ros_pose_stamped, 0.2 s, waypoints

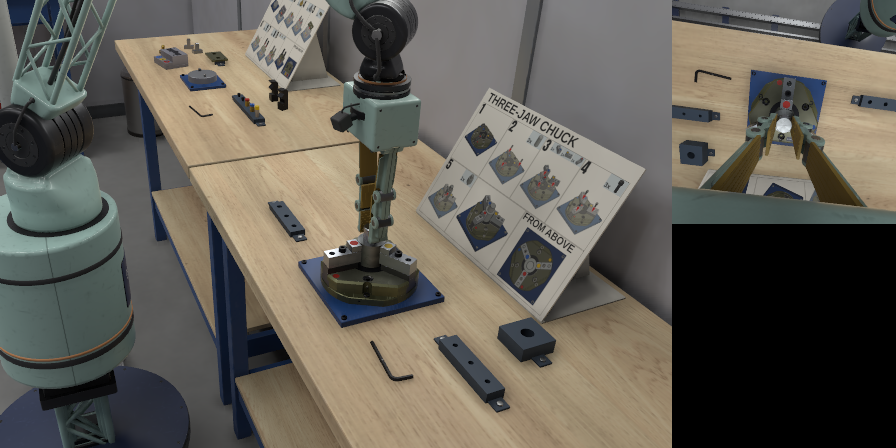R 532 -433 127, 0 0 -100, -1 100 0, 29. Base. Camera 53 -1352 717, 35 79 -50, 92 -39 3
pose: {position: {x: 0.5321, y: -0.4329, z: 0.1268}, orientation: {x: 0.006, y: -1.000, z: 0.001, w: 0.000}}
gripper: {position: 0.0290}
base: {forward: 0.0000, left: 0.0000, turn_left: 0.000}

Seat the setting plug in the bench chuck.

pose: {position: {x: 0.5321, y: -0.4329, z: 0.1278}, orientation: {x: 0.006, y: -1.000, z: 0.001, w: 0.000}}
gripper: {position: 0.0452}
